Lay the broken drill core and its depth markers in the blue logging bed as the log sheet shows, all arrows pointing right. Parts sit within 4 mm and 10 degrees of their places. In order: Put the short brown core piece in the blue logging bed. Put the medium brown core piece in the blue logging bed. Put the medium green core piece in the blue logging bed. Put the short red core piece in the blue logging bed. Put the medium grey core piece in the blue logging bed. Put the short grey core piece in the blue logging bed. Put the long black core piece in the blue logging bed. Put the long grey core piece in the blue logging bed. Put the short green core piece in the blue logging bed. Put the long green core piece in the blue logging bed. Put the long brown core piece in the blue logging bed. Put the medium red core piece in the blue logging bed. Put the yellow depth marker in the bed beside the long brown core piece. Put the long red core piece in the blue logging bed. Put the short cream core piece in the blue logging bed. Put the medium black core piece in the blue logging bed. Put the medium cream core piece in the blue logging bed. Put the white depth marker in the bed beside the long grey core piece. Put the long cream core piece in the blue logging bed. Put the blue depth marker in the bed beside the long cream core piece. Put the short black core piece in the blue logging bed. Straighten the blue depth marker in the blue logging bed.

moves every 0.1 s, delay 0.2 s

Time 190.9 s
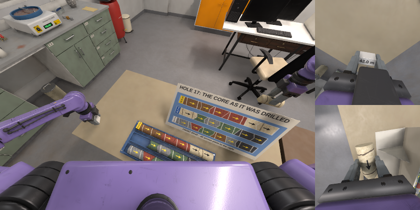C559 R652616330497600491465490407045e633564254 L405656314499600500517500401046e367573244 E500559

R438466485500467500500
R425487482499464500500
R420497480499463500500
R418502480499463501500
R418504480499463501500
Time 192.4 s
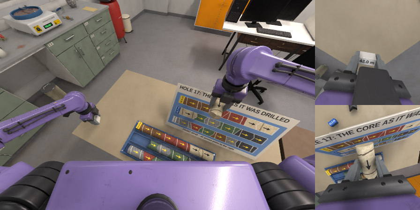C559 R562603307511599496591488460045e627549263 L405656314499600500517500401046e367573245 E500559

R429542482499463501500e446497563
R430544483499463501500e440508563
R430545482499463501500e434519560
R430546482499463501500e428524553
R430546482499463501500
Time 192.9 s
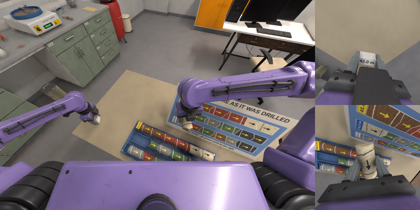C559 R531620300512599502598487515045e604543290 L405656314499600500517500401046e367573245 E500559

R430545482499463501500
R431545482499462501500e425541525
R431544481499463501500e428545516
R437541483500466502500e437545508
R445535485500471502500e448539501
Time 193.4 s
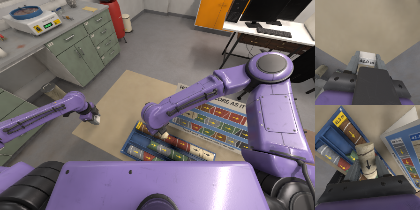C559 R503639293510599507578488562045e570555308 L405656314499600500517500401046e367573244 E500559

R459526489500478501500
R473518491500485501500
R486509495500491501500
hold
hold
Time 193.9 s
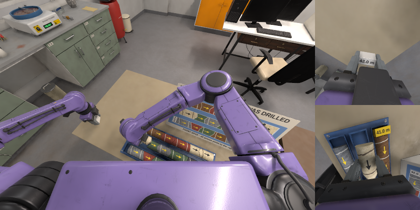C559 R478656286505599510542489590045e548571309 L405656314500600500517500401046e367573244 E500559

R500499499
hold
hold
hold
hold
